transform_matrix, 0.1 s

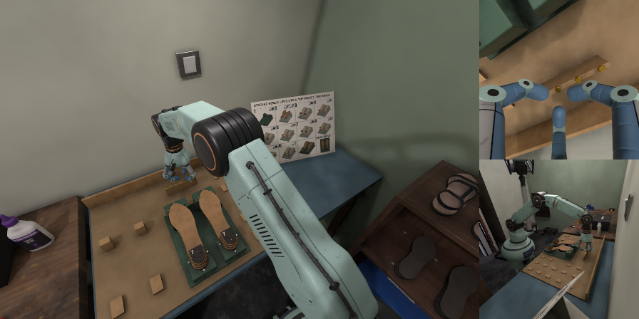R 617 83 84, -1 0 -100, 86 51 -1, 25, tips 0 -23 133, 17 10 133, -17 10 133. Base. Camera 43 167 676, 63 -38 -68, -52 -86 0
matrix: -0.506 0.863 -0.010 0.617 0.863 0.506 -0.001 0.083 0.004 -0.009 -1.000 0.084; gripper: 0.025; thumb: 0.000 -0.023 0.133; index: 0.017 0.010 0.133; middle: -0.017 0.010 0.133
base: 0.000 0.000 0.000

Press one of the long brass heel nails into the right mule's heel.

matrix: -0.506 0.862 -0.009 0.618 0.862 0.506 -0.001 0.083 0.004 -0.008 -1.000 0.073; gripper: 0.021; thumb: 0.000 -0.022 0.132; index: 0.015 0.009 0.132; middle: -0.016 0.009 0.132
